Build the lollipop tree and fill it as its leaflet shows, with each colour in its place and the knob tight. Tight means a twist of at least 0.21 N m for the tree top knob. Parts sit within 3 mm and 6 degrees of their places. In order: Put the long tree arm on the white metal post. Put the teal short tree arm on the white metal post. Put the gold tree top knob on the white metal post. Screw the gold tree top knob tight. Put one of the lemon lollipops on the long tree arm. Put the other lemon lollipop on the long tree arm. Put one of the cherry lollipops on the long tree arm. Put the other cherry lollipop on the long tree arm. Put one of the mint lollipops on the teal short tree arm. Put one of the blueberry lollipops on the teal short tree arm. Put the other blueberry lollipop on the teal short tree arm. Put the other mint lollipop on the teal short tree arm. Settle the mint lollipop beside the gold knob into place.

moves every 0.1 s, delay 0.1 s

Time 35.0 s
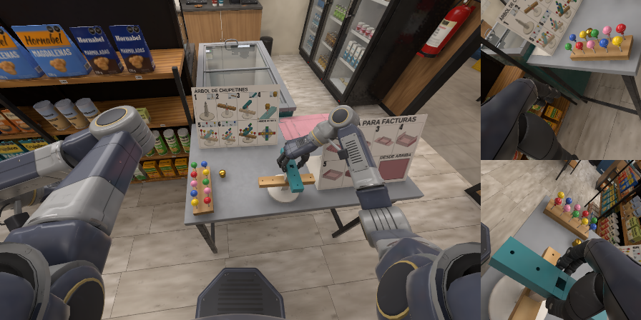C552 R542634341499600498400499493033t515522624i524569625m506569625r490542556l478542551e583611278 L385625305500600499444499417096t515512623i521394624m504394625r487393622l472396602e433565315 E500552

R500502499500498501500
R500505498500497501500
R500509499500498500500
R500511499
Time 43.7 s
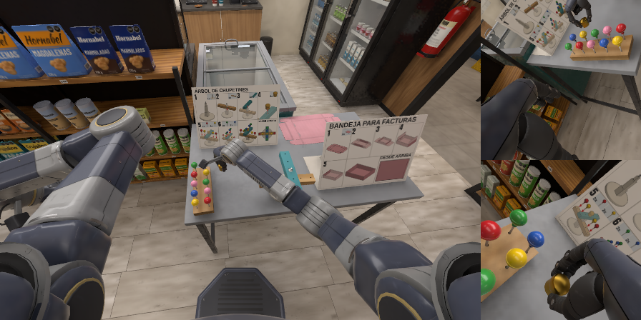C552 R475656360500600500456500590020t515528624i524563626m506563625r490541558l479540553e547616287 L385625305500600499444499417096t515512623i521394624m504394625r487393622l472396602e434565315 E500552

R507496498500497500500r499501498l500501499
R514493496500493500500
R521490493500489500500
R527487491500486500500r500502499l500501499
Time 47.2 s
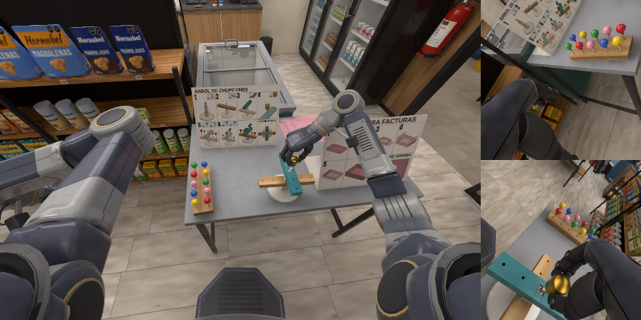C552 R542625341500600500401500485020t515528624i524562626m506563624r490543556l478542551e589602283 L385625305500600499444499417096t515512623i521394624m504394625r487393622l472396602e433565315 E500552

R499512496
R500508497
hold
hold
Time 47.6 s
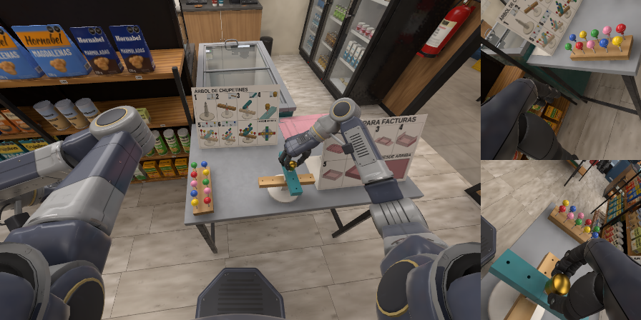C552 R542629340500600500401500485020t515528624i524562626m506563624r490543556l478542551e588605280 L385625305500600499444499417096t515512623i521394624m504394625r487393622l472396602e433565315 E500552

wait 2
R500500500
R500501500
R500502499
R500502498
R500502499
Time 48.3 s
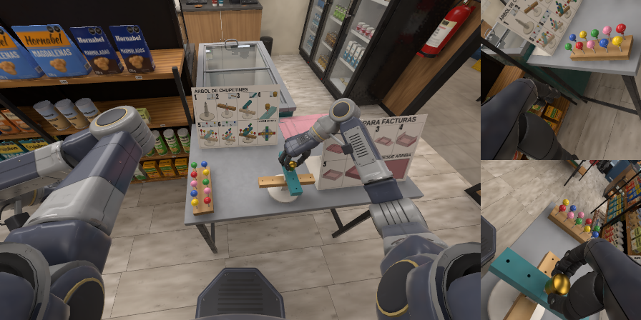C552 R542630341500600500401500485020t515528624i524562626m506563624r490543556l478542551e588605280 L385625305500600499444499417096t515512623i521394624m504394625r487393622l472396602e433565315 E500552

R500502499
R500503499
hold
hold
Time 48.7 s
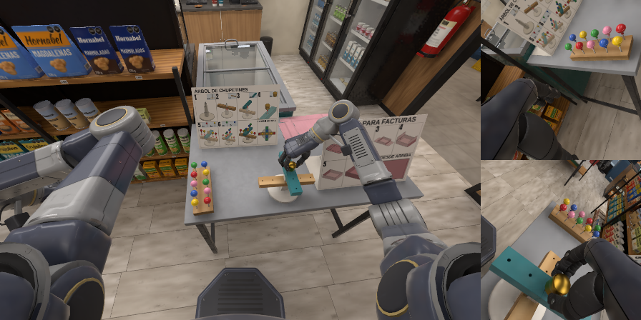C552 R542631341500600500401500485020t515528624i524562626m506563624r490543556l478542551e587605280 L385625305500600499444499417096t515512623i521394624m504394625r487393622l472396602e433565315 E500552

hold
R500500499500501500500
R500501499500505500500
R500501499500521500500
R500500498500538500500m500493498
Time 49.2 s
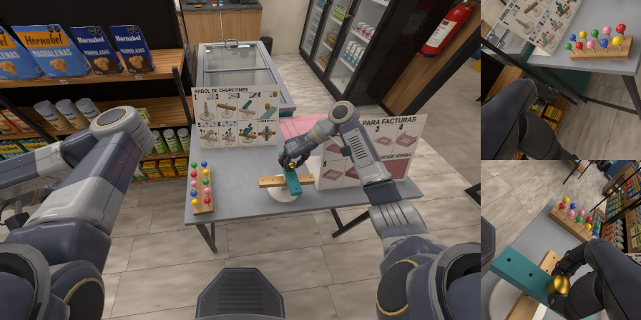C552 R542632341500600499400500492020t515527624i524562626m506563624r490543556l478542551e587608277 L385625305500600499444499417096t515512623i521394624m504394625r487393622l472396602e433565315 E500552

R500500498501547500500e497525466
R500500498501548500500
R499500498500548500500
R499500498500548499500
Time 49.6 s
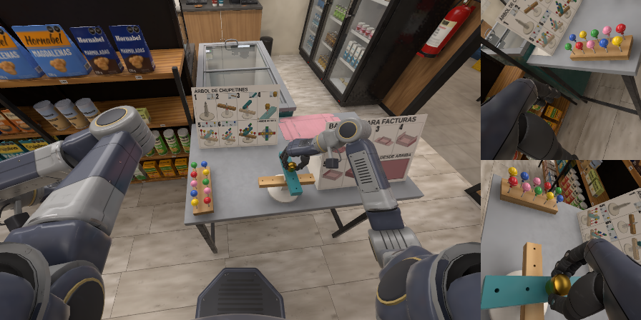C552 R542632341500600500413500550020t513528624i524562626m506563625r490543556l478542551e585616266 L385625305500600499444499417096t515512623i521394624m504394625r487393622l472396602e433565315 E500552

R499500498500548499500
R498500498500547500500
R498500498499547500500t506522493
R498500498499548499500
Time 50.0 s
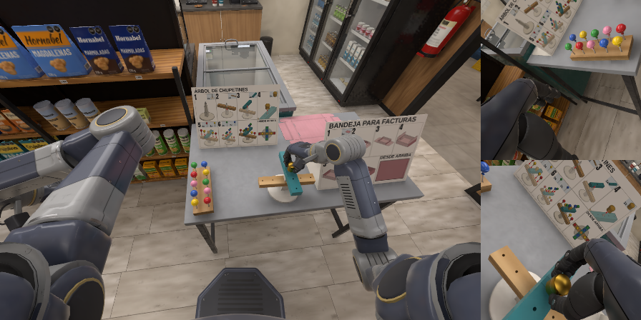C552 R542632341499600500476500597020t513528624i524562626m506563625r490543556l478542551e574626258 L385624305500600499444499417096t515512623i521394624m504394625r487393622l472396602e433565315 E500552

R498500498499548499500e487499517
R497500498499548499500
R497500498499548499500
R497500498500544499500
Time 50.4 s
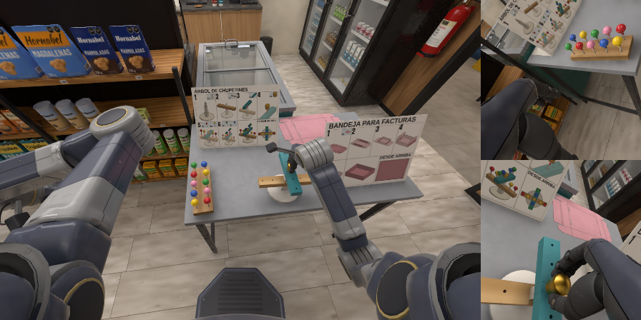C552 R542632341499600500539500592020t513528624i524562626m506564625r490543556l478542551e569626263 L385625305500600499444499417096t515512623i521394624m504394625r487393622l472396602e433565315 E500552

R497500498500527499500
R497499498499510500500
hold
Rt506520494i497485495m500491496
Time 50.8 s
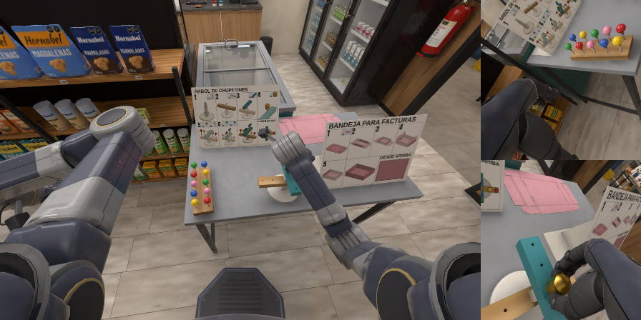C552 R542632341500600501574500568020t514529624i524563626m506564625r490543556l478542551e565623271 L385625305500600499444499417096t515512623i521394624m504394625r487393622l472396602e433565315 E500552

R497500498t505515496i498488497m500493498
R497500498499497500500t501505499i499496499m500498499e504498503
R497500498499492500500t500499500i500501500m500501500
R498500498499474500500t499498500i500502500m500502500
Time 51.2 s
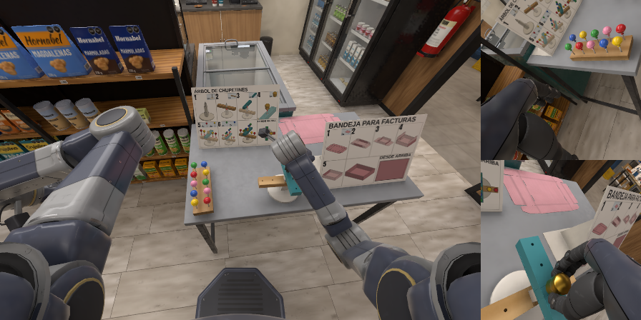C552 R542632341500600501573500568021t514528624i524563626m506564625r490543556l478542551e565623272 L385625305500600499444499417096t515512623i521394624m504394625r487393622l472396602e433565315 E500552

R498500498499455500500t500497500i500502500m500503500
R499500498499447500500t500496500i500503500m500503500
R500499498500446500500t501494500i500509499m500507500r500498504l501498503e517502477
R501499499500446500500i500507499m500507500l500499503
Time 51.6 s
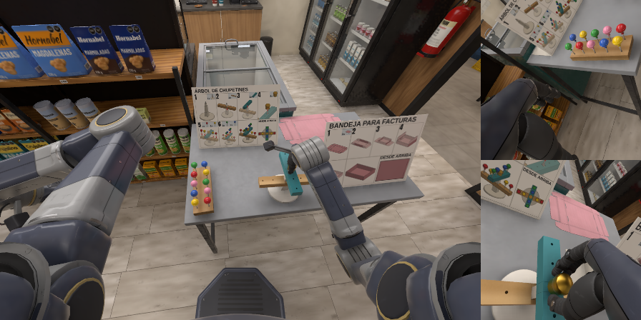C552 R542632341500600499526501597027t514525624i524567626m506569625r490543556l478542551e570626262 L385625305500600499444499417096t515512623i521394624m504394625r487393622l472396602e434565315 E500552

R502500499500446500500m500504499r500498507l501498506
R502501500500445500500m501500500r500500504l500499503
R501500500501445501500m500498500r500500502l501498503
R501499500500446501500r500500502l501499503e526474524
